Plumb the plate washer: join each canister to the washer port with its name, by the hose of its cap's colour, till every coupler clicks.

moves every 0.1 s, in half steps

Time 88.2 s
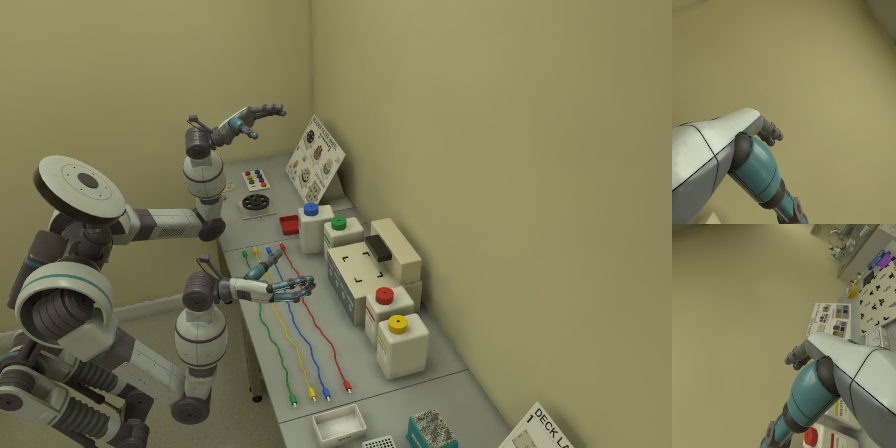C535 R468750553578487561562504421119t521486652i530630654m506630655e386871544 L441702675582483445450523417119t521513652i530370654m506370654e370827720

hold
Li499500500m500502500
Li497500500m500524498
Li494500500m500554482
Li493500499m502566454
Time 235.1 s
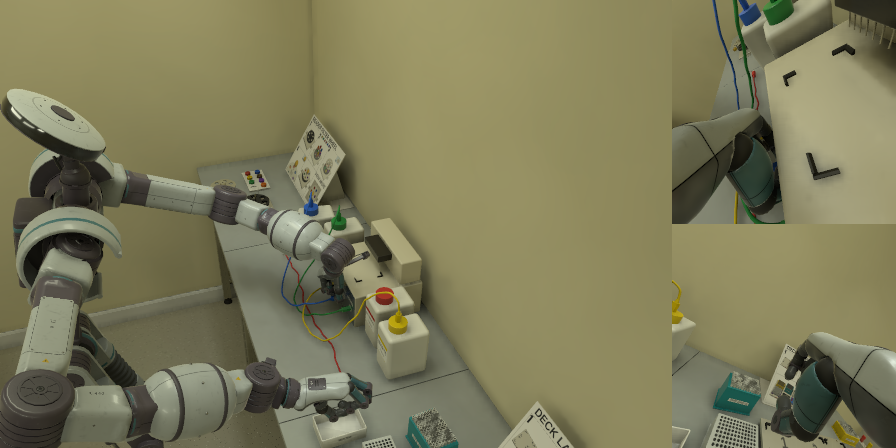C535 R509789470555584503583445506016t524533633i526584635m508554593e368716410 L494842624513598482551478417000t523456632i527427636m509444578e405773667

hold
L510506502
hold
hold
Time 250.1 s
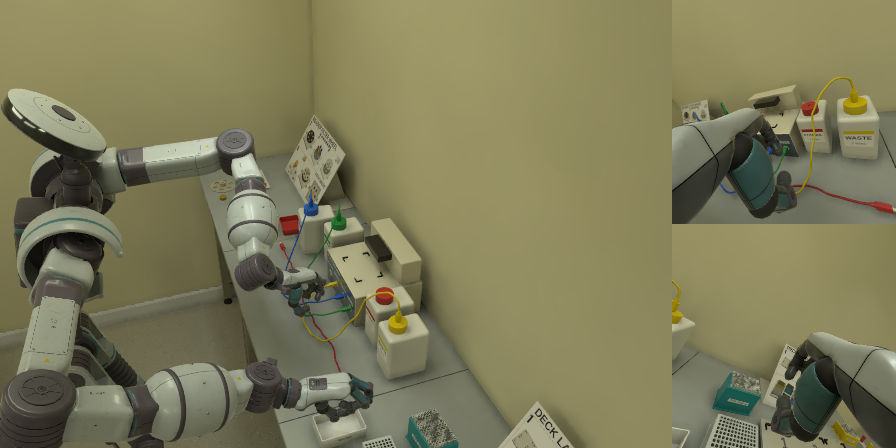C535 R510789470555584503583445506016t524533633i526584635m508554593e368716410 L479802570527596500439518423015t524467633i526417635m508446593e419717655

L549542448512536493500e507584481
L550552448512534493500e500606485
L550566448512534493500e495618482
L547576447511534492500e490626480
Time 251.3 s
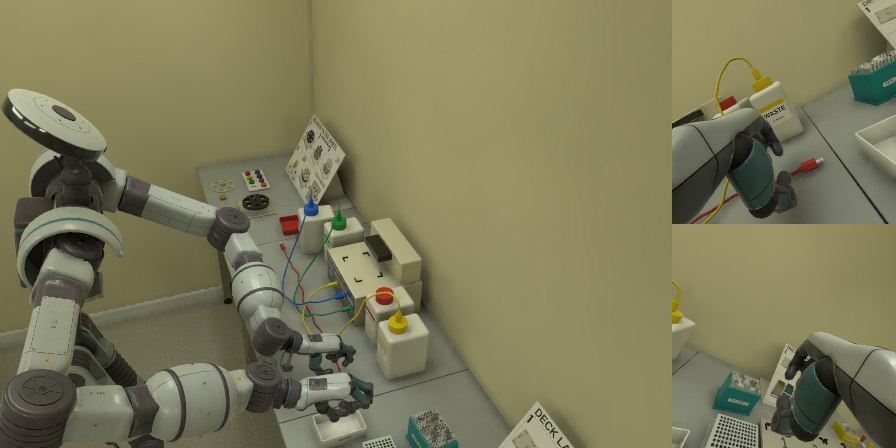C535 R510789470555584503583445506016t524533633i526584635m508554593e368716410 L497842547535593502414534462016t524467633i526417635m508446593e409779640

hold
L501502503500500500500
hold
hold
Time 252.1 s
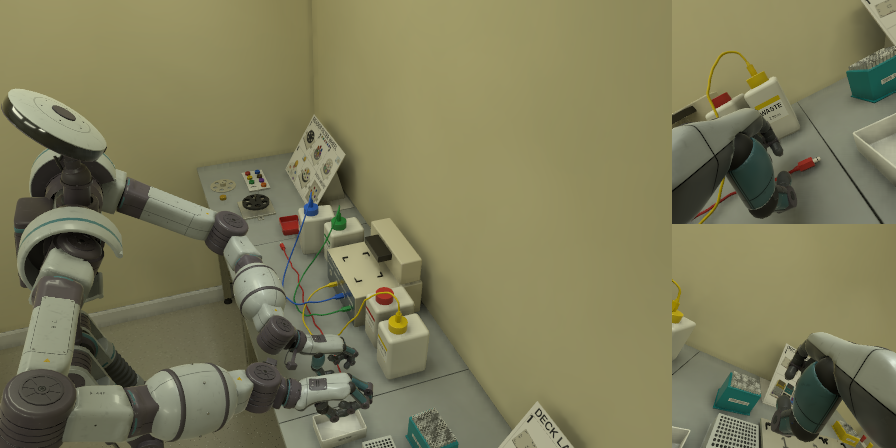C535 R510789470555584503583445506016t524533633i526584635m508554593e368716410 L498844546528596499411526462016t524467633i526417635m508446593e407783639

L523514484489504528500e502502477
L525516483488504530500e508490473
L524518482489504528500e514480474
L518522486491502520500e511484476
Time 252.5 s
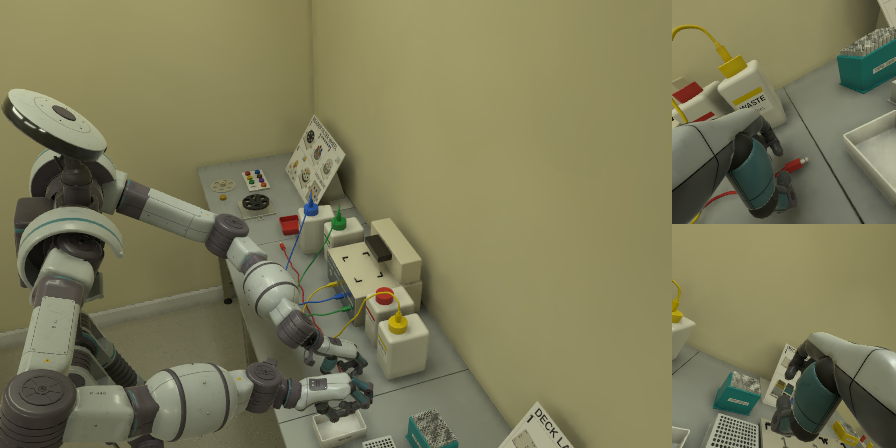C535 R510790470555584503584445506016t524533633i526584635m508554593e368716410 L502848542508599492407504463016t524467633i526417635m508446593e408781633

L511526490494502513500
L504526495497502507500
L501524498
L500514500
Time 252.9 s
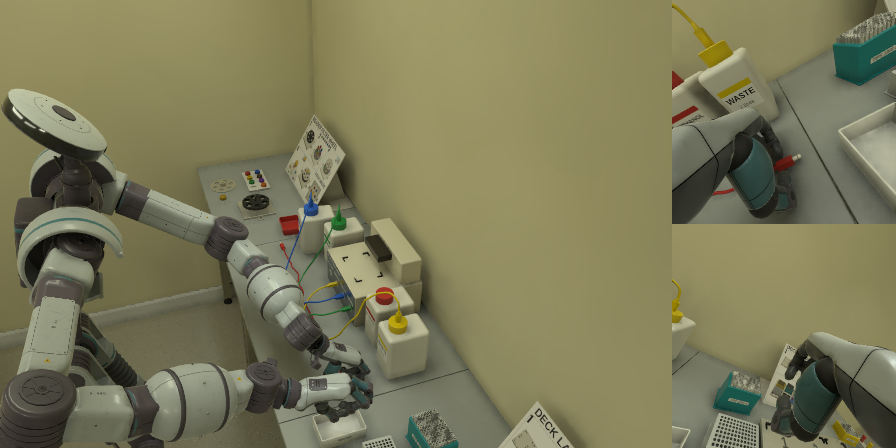C535 R510790470555584503583445506016t524533633i526584635m508554593e368716410 L503853541503599490407499464015t524467633i526417635m508446593e408782630

hold
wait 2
Lt500497500i500503500
Lt500495500i500505500
L501504498
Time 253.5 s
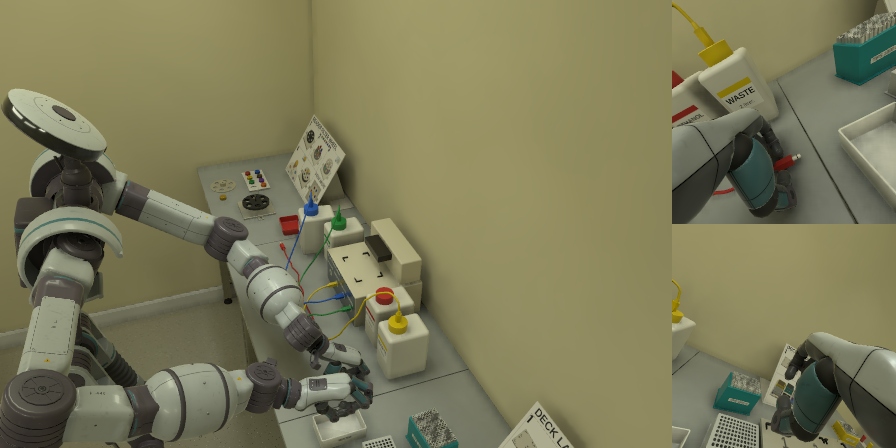C535 R510790470555584503583445506016t524533633i526584635m508554593e368716410 L503853541503599489407499464012t524465633i526419635m508446593e408782630

Li500504500
Li500504501
L500504500i500504501
L500506500t500498501i500504501
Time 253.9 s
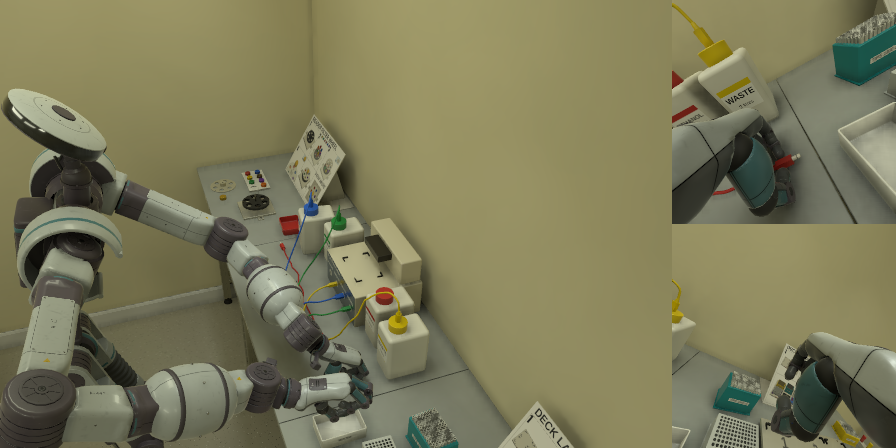C535 R510789470555584503583445506016t524533633i526584635m508554593e368716410 L503853541503599489407499464006t524462633i526424635m508446592e408782630

Lt500497500i500505500
Lt500501500i500500501
L500506500t501494497i501506497m500500499
Lt502487494i503512493m500500496
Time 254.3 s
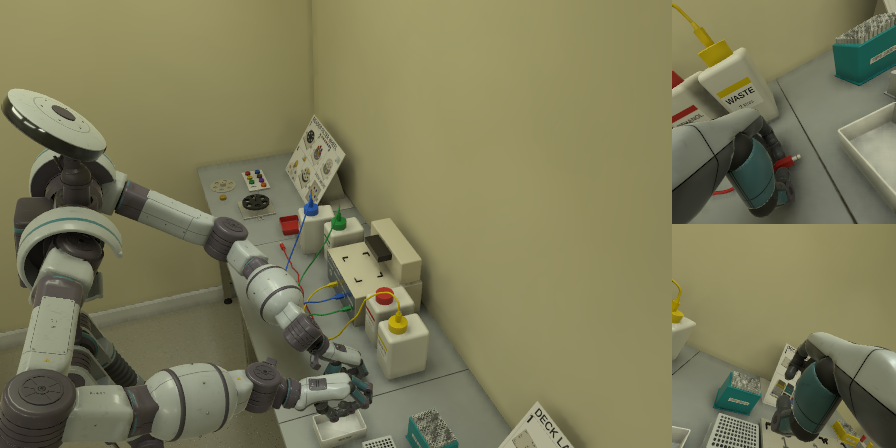C535 R510790470555584503583445506016t524533633i526584635m508554593e368716410 L503853541503599489407499464004t524461632i527427635m508446592e408782630

L500504500t502481491i503517490
Li503515492m500500496
L500504500t502482492i503516492m500500496
Lm500500496
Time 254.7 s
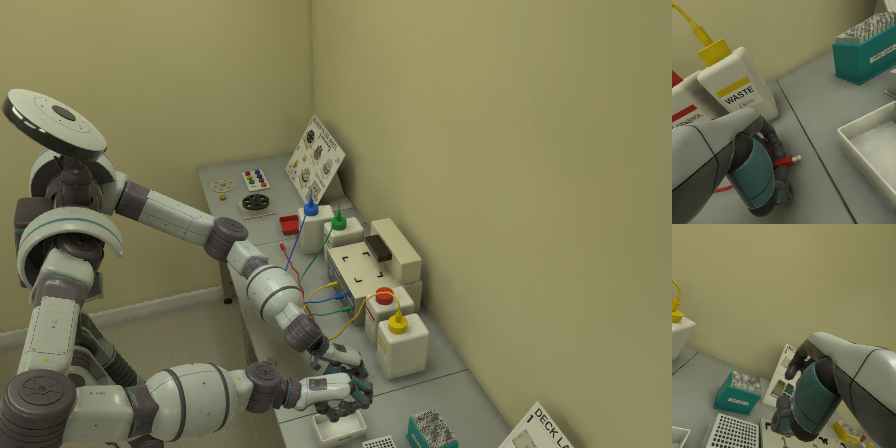C535 R510789470555584503583445506016t524533633i526584635m508554593e368716410 L503853541503599489407499464001t523459631i530428634m508446587e408782630

Lm500500496
Lt504482492m500500496
hold
Lm500500497
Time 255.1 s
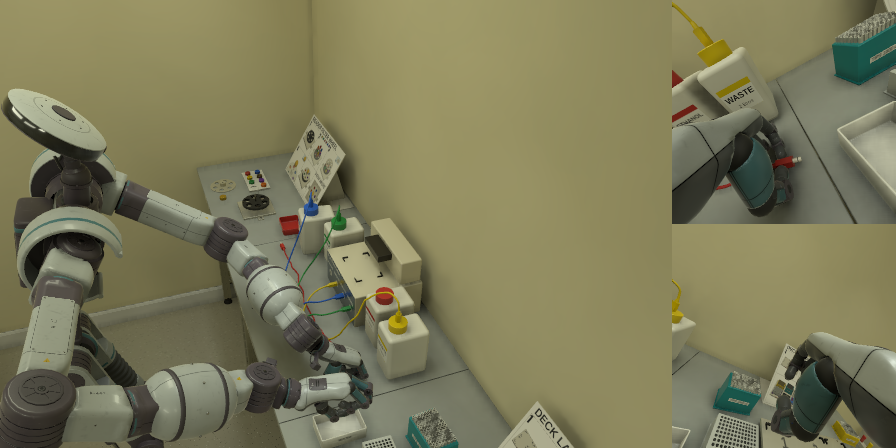C535 R510789470555584503583445506016t524533633i526584635m508554593e368716410 L503853541503599489407499464001t523459632i530428634m508446582e408782630

L499494502503500499500
L499476502505502498500i500516491m500499498
L497454505511508496500
L495436511519514491500
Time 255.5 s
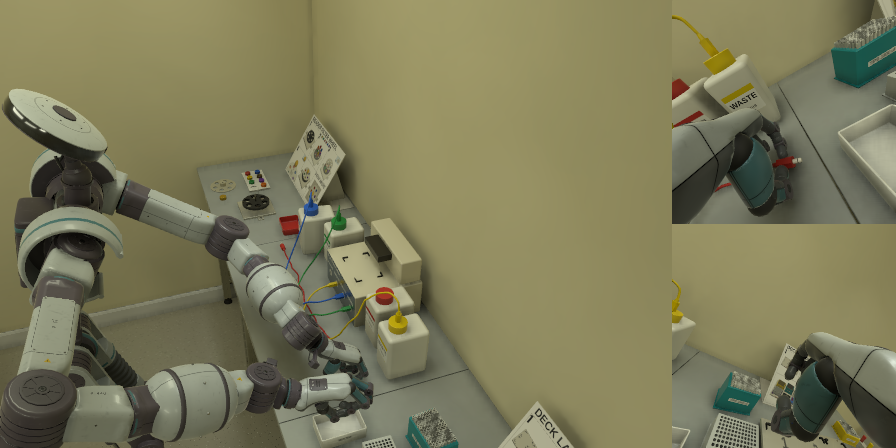C535 R510790470555584503583445506016t524533633i526584635m508554593e368716410 L503848541505600493406502466001t523458632i533429634m508445580e409780631

L490432513527518489500e521452521
L487434514532520488500e525446518
L489434515532520488500t506483492i496516491m500499499e517460517
L489436515531520490500e507482514
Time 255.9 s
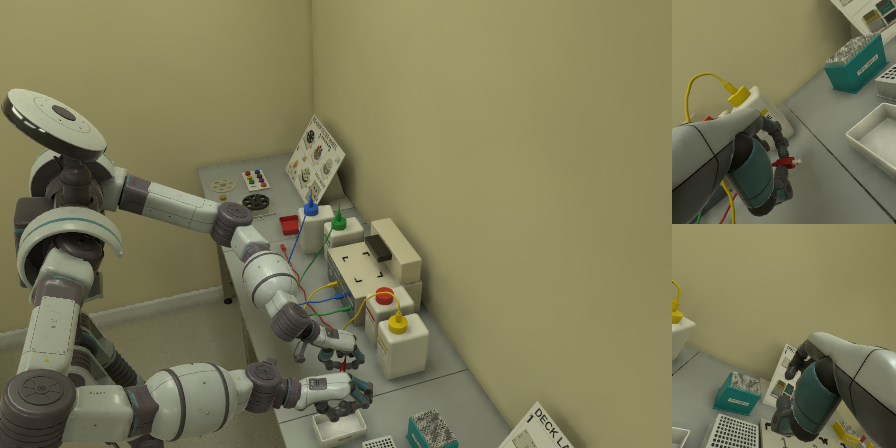C535 R510789470555584503583445506016t524533633i526584635m508554593e368716410 L501834545514598513403517481000t522458632i534429634m508445579e413771636

L490434513531520490500e507478514
L489436515532520488500t507482491i496516490e507482514
L488436516532518488500e506484516
L488440516532518488500e507480519
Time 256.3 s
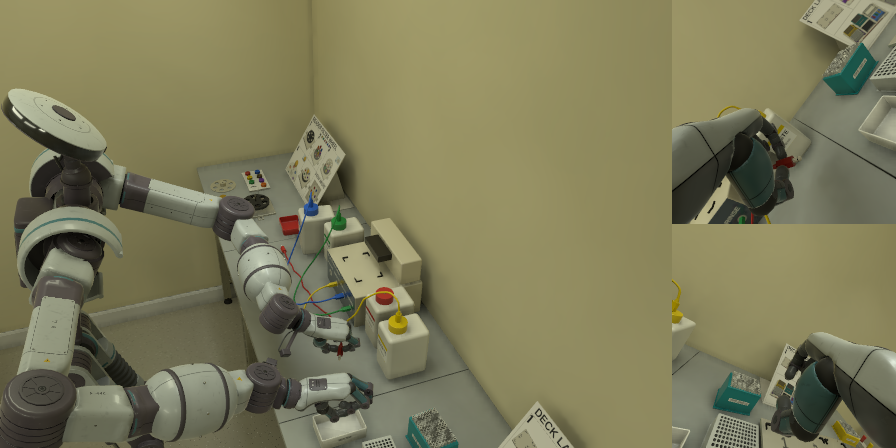C535 R510790470555584503583445506016t524533633i526584635m508554593e368716410 L499821549526592531404527500002t525459633i528429634m508444579e414768639

L492438516532520488500i502515491e502484519
L494440517532520488500e503480521
L495446520532518488500e502482523
L498448523530518488500e501488527
